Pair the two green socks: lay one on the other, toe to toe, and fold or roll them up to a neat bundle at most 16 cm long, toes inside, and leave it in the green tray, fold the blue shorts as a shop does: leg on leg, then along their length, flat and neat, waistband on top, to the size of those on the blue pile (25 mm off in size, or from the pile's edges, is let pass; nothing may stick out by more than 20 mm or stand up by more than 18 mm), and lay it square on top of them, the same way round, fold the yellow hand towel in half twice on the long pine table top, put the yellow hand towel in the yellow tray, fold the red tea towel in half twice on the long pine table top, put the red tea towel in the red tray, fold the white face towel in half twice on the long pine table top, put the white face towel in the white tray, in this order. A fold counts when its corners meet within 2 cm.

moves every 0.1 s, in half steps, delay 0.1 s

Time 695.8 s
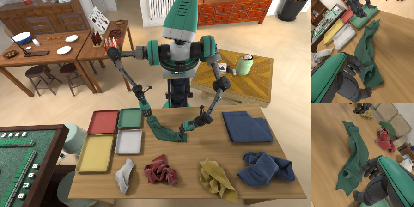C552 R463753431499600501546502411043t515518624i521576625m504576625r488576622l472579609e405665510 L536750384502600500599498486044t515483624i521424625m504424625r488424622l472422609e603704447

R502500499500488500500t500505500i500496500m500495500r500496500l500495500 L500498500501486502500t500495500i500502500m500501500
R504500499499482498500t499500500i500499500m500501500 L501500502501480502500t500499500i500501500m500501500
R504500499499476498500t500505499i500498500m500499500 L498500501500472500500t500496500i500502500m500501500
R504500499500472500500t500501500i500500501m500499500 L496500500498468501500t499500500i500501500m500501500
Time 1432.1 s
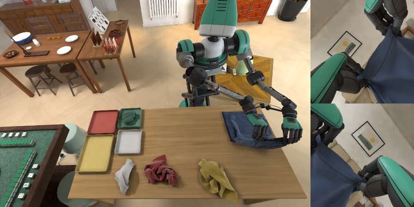C552 R628709343491572431522434428000t518540623i526557627m504549625r488547621l473549610e552663429 L664714339491572431542565563000t515461624i522447627m503450626r487453621l473451609e674714468

R496510489 L497510486
R497506493e504498500 L499504492
L499500498500498500500
R500498500
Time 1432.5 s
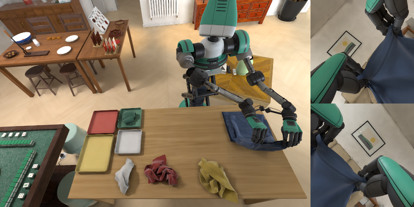C552 R627711341491572431522434428000t518540623i526557627m504549625r488547621l473549610e553665429 L664716336491572431542565563000t515461624i522447627m503450626r487453621l473451609e673712465

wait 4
R500500500
hold
R500500500
hold
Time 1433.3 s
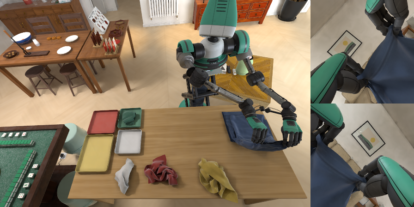C552 R627711340491572431522434428000t518540623i526557627m504549625r488547621l473549610e553665429 L664716336492572431542565563000t515461624i522447627m503450626r487453621l473451609e673713465

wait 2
R500496504 L500496504
R500494511 L500494511
R498490518502500499500 L501488519502500499500
R496486525504500499500 L499484526504500499500
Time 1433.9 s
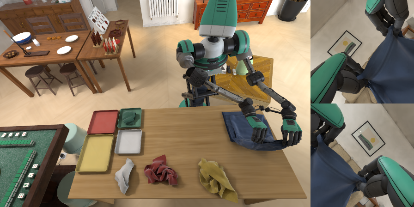C552 R627711342492572431522434428000t518540623i526557627m504549625r488547621l473549610e553664429 L664715338492572431542565563000t515461624i522447627m503450626r487453621l473451609e673714466

R496484536506500500500 L497480533504500500500
R496482542506500500500 L498480539506500500500
R496486542506500500500 L497482544506500500500
R498490541506500500500e484480502 L497488544506500500500
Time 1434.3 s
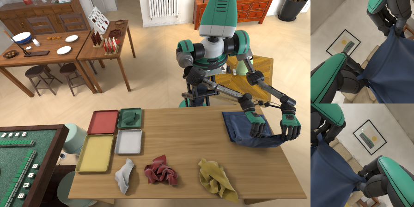C552 R626708349492575434522437426000t518540624i526557627m504549625r488547621l473549610e548661428 L663711345492575434542562566000t515461624i522447627m503450626r487453621l473451609e676716470

R497496544508500499500e485480501 L497494544508500499500
R496498546508498499500 L497496544508500499500
R493504545508498499500 L493504545508500499500
R495498543508500499500 L495496544508500499500
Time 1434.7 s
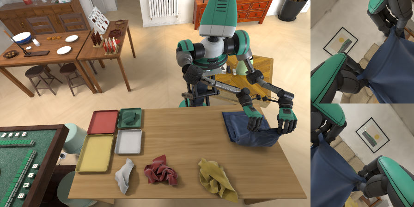C552 R626708359493578438522441423000t518540624i526556627m504549625r488547621l473549610e545658428 L663711355493578438542559569000t515461624i522447627m503450626r487453621l473451609e679720476

R495502544509500501500 L494498547508500499500
R495502544508498499500e485488501 L496498546508498499500
R495504544508498499500 L496500546508498499500
R495506543508500499500 L495502544508500499500
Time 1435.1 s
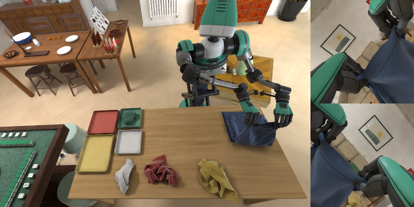C552 R625708368495582442522445420000t518540624i526556627m504549625r488547621l473549610e541656428 L662711365494581442542554573000t515461624i522447627m503450626r487453621l473451609e682723482

R496508542508500499500 L496504542508500499500
R496512542509500501500 L496510542509500501500
R496516542509500501500e498498501 L496514542508500499500
R496520542508500499500e498500501 L496518542510502498500e502508529
